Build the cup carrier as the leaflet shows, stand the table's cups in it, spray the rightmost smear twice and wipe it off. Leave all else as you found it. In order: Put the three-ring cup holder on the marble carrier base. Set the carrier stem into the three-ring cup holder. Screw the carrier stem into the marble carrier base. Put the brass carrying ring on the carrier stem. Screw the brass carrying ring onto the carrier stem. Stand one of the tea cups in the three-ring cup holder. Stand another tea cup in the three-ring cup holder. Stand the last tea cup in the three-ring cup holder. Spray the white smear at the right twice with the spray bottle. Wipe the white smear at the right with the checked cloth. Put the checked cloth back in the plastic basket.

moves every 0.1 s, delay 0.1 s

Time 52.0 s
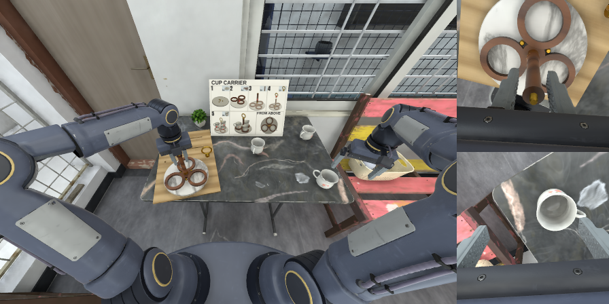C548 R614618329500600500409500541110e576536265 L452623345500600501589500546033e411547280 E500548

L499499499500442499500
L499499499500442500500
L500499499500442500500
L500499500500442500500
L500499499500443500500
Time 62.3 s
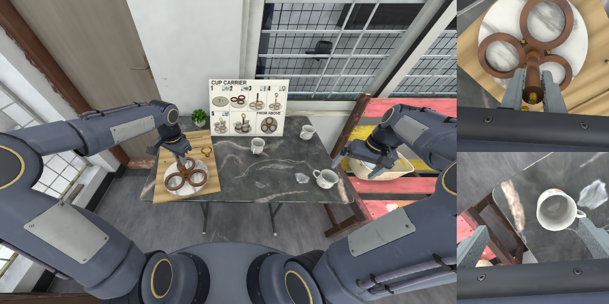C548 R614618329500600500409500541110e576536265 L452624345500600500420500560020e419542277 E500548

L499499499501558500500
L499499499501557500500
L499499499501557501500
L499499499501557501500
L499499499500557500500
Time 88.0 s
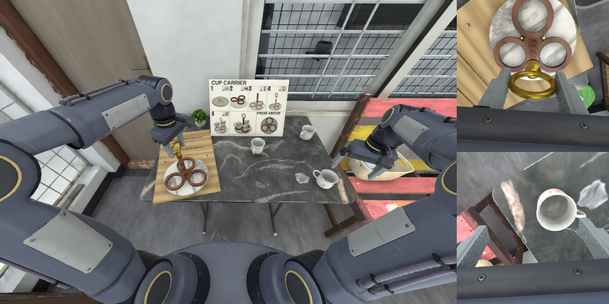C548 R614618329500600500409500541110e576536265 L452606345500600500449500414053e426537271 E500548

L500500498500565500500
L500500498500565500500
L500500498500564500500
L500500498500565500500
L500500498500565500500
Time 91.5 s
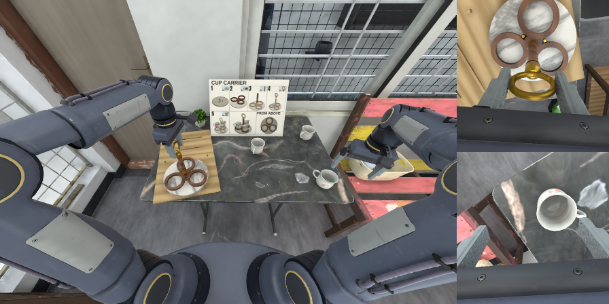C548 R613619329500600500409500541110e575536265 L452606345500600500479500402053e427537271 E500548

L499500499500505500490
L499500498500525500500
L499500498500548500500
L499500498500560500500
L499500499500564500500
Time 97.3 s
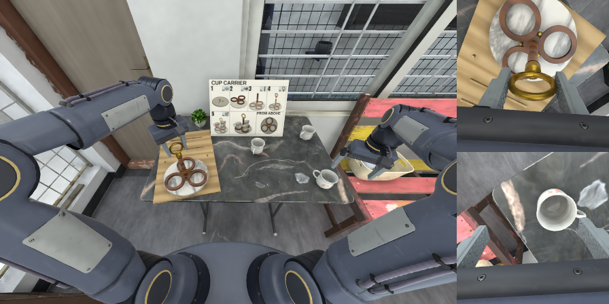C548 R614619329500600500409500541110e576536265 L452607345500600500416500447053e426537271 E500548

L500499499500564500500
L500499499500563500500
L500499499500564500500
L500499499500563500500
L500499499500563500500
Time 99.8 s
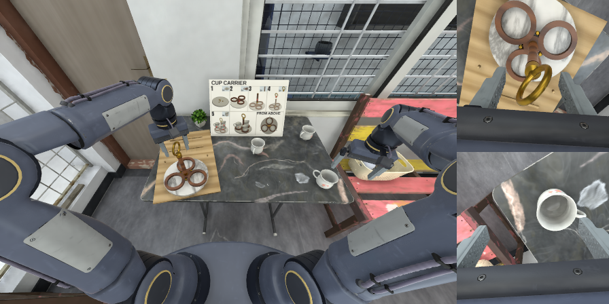C548 R614619330500600500409500541110e576536265 L452607345500600500417500444065e426537271 E500548

L500499499500437500500
L500499499500452500500
L499500499501477500500
hold
hold
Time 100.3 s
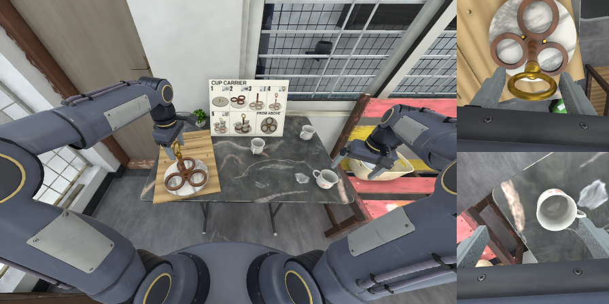C548 R614619330500600500409500541110e576536265 L452607344500600500479500402065e428537271 E500548

L500499499500500500460
L500499499500500500460
L500500499500500500460
L499500499500500500460
L499500499500500500460
L499500499500500500490
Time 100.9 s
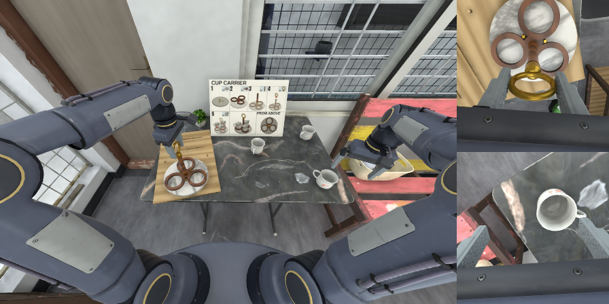C548 R613619330500600500409500541110e576536265 L452607345500600500479500402053e428537271 E500548

L499500499500501500490
L499500499500516500490
L499500499500540500500e494502503
L499500499500557500500
L499500499500562500500
L499500499500562500500
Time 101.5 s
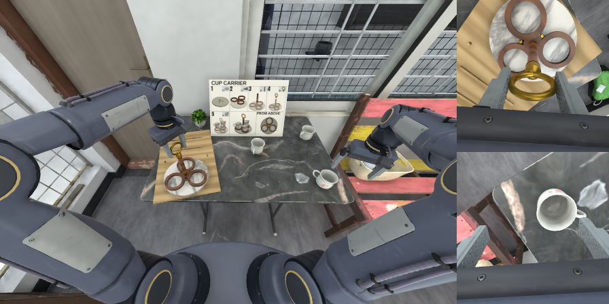C548 R613619330500600500409500541110e576536265 L452607345500600500429500430053e426537271 E500548

L500500499500563500500
L500500499500565500500
L500499500500565500500
L500499500500563500500
L501499499500564500500
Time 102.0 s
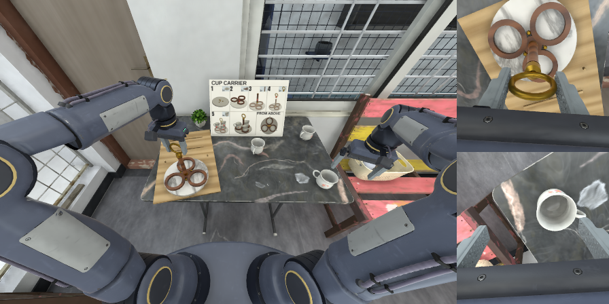C548 R614619330500600500409500541110e576536265 L452607345500600500406500533053e424538272 E500548

L501500499500564500500
L501500499500564500500
L501500499500564500500
L501500499500564500514
L501500499500547500512
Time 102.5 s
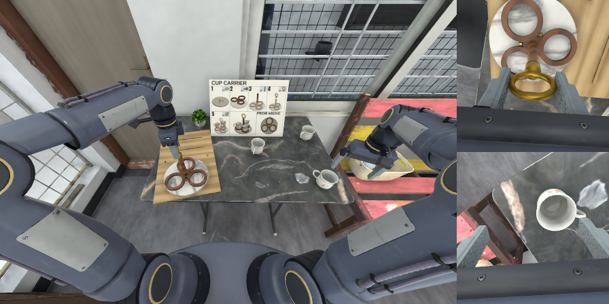C548 R614619330500600500409500541110e576536265 L452607345500600500489500599053e422539273 E500548

L501500499500524500500
L501500498500507500500
hold
L500499499501484500500
L500499499501460500500
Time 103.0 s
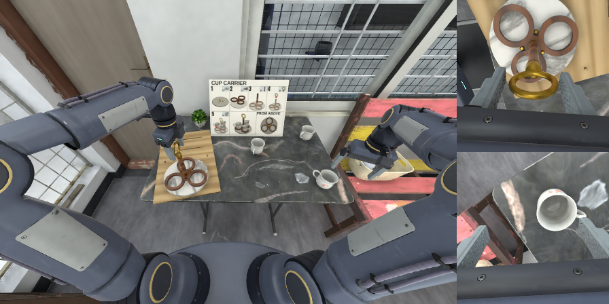C548 R614619329500600500409500541110e576536265 L452607344500600500520500598065e421539273 E500548

L500499499500443500500
L500499499500437500500
L500499499500437500500
L499499499500436500500
L499500499500435499500
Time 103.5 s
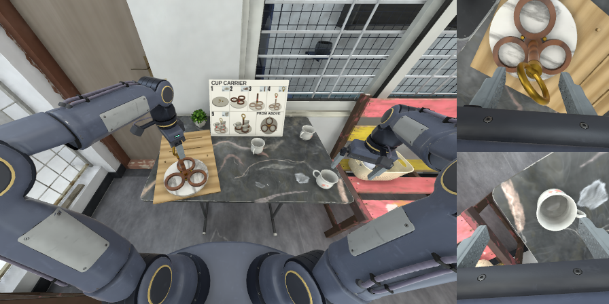C548 R614619330500600500409500541110e576536265 L452607344500600500428500569065e423538272 E500548

L499500499500437500500
L500500499500435500500
L500499499500437500500
L500499499500436500500
L499499499500437500500
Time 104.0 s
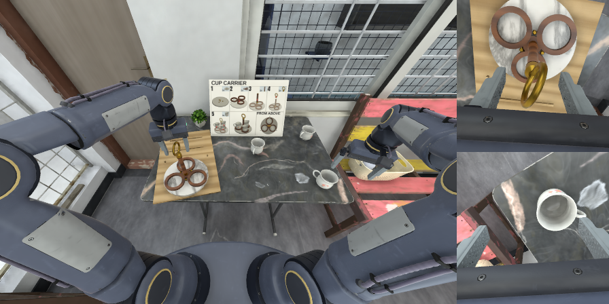C548 R614619330500600500409500541110e576536265 L452607344500600500406500465065e425538272 E500548

L500500499501436500500
L500500499501437500460
L500499499500452500460
L499499499500475500460
L499500499500493500460
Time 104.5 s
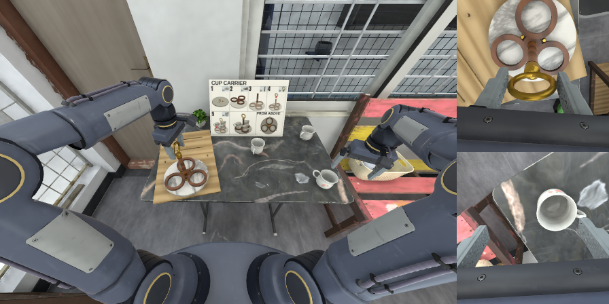C548 R614619330500600500409500541110e576536265 L452607345500600500477500403053e427537271 E500548

L499500499500500500490
L499500499500516500490
L499500499500540500490
L499500499500558500500
L499500499500563500500
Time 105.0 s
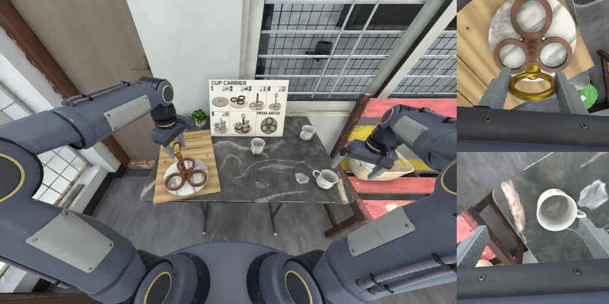C548 R613619330500600500409500541110e576536265 L452607345500600500447500415052e427537271 E500548

L499500499500564499500
L499499499500564500500
L500499499500563500500
L500500499500563500500
L500500499500563500500
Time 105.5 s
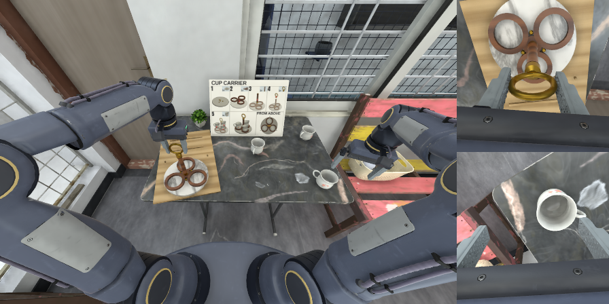C548 R614619330500600500409500541110e576536265 L452607344500600500401500511052e425538272 E500548

L500500499500564500500
L500500499500564500500
L501500499500564500500
L501500499500565500500
L501500499500564500500e493504504
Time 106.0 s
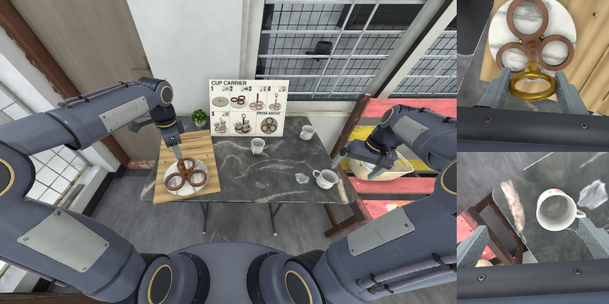C548 R614619330500600500409500541110e576536265 L452607345500600500466500594052e423538272 E500548

L501500498500549500500
L501500498500523500500
hold
hold
L500499499500500500500
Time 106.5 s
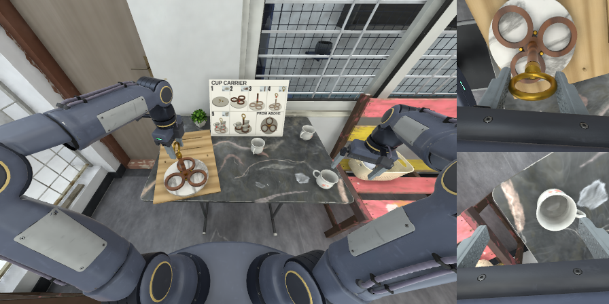C548 R614619329500600500409500541110e576536265 L452607345500600500521500598052e421539273 E500548

hold
hold
hold
hold
L500499499500500500514
L500499499500500500512
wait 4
L500500499500488500500
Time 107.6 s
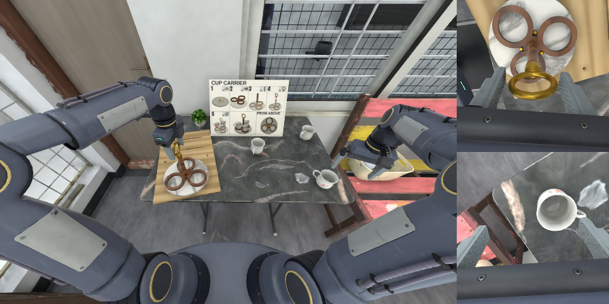C548 R614619330500600500409500541110e576536265 L452607345500600500521500598064e421539273 E500548

L500500498500465500500
L501500498500445500500
L500500498500437500500
L500500499500437500500
L500499499500436500500
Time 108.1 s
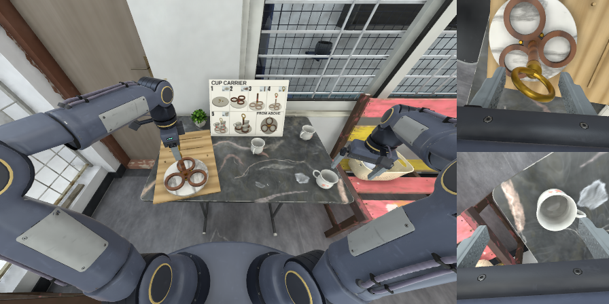C548 R614619330500600500409500541110e576536265 L452607344500600500459500591064e422539273 E500548

L500499499500437500500
L499499499500435500500
L499500499501437500500
L500499499501436500500
L500499499500436499500
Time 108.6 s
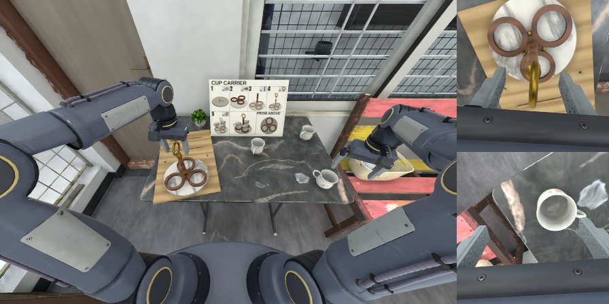C548 R614619330500600500409500541110e576536265 L452607344500600500400500502064e425538272 E500548

L500499499500436499500
L499500499500437500500
L500500499500436500500
L500500499500447500460
L500499499500471500460
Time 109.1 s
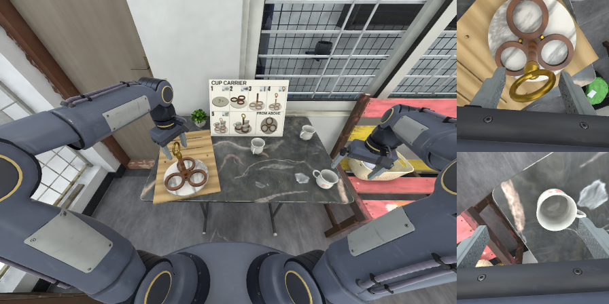C548 R614619330500600500409500541110e576536265 L452607344500600500454500411064e427537271 E500548

L499499499500491500460
L499499499500499500460
L499500498501500500490
L499500498501500500490
L499500498500512500490
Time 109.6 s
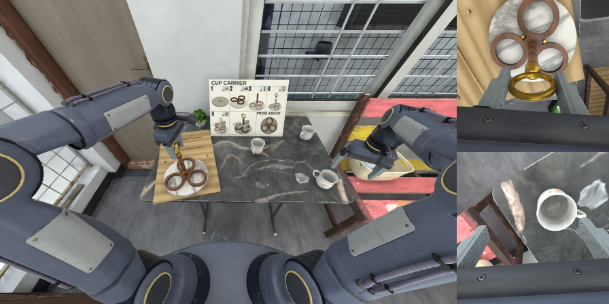C548 R613619329500600500409500541110e576536265 L452607344500600500479500402052e427537271 E500548

L499500498500535500500
L499500498500554500500
L499500499500562500500
L499500499500564500500
L499500499500564500500
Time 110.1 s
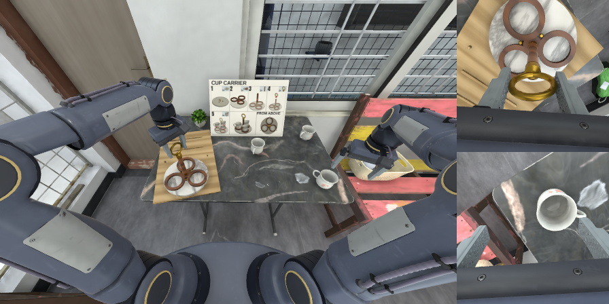C548 R613619329500600500409500541110e576536265 L452607344500600500425500434052e426537271 E500548

L499500500500565500500
L500500500500564500500
L500500499500564500500
L500500499500563500500
L500500499500564500500
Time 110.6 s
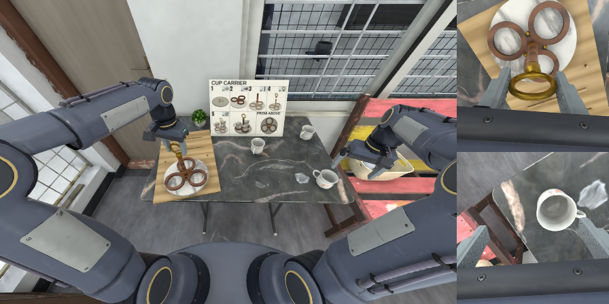C548 R614619330500600500409500541110e576536265 L452607344500600500408500539052e424538272 E500548

L501500499500563500500
L501500499500565500500
L501500499500564500500
L501500498500552500514
L502500498500529500512
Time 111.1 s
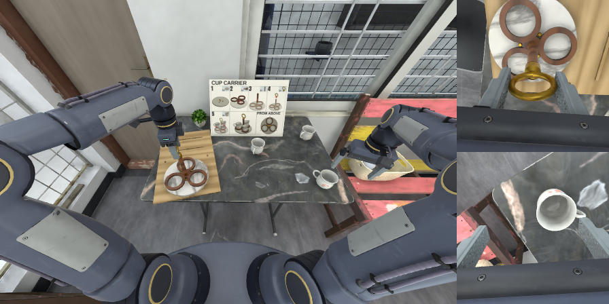C548 R614619330500600500409500541110e576536265 L452608345500600500495500600052e422539273 E500548

L502499498500509500500
hold
L499499499500489500500
L499500499500465500500
L499500499500445500500
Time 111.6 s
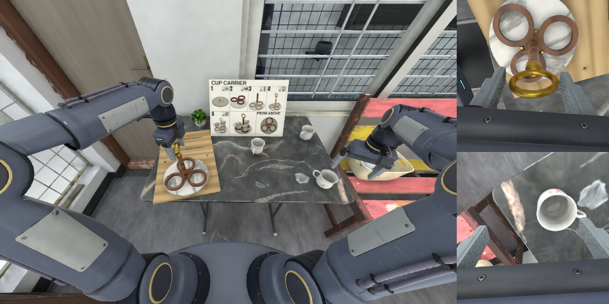C548 R614619329500600500409500541110e576536265 L452607344500600500517500599064e422539273 E500548

L500500499500438500500
L500499499500436500500
L500499499500435500500
L499499500500437500500
L499499500500437500500
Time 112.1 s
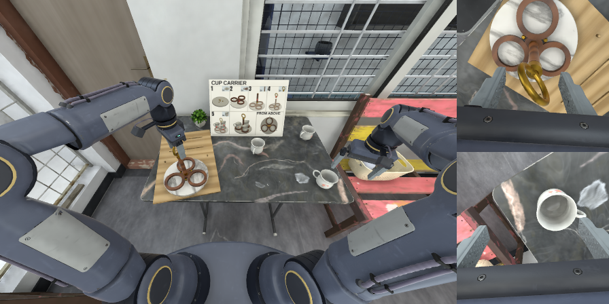C548 R614619330500600500409500541110e576536265 L452608344500600500423500564064e424538272 E500548

L500500500501436500500
L500500499501436500500
L499500499500436500500
L499499499500437499500
L500499499500437500500
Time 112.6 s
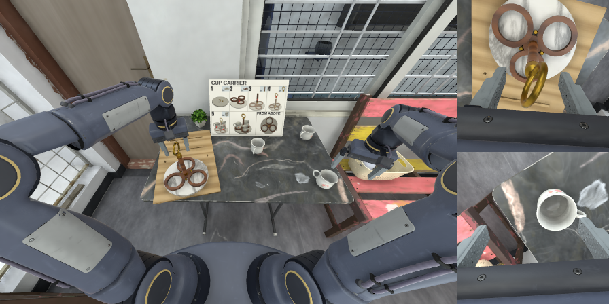C548 R614619330500600500409500541110e576536265 L452608345500600500409500458064e426537272 E500548

L500499499500436500500
L500500499500447500500
L499499499500472500500
L499499499500492500500
hold
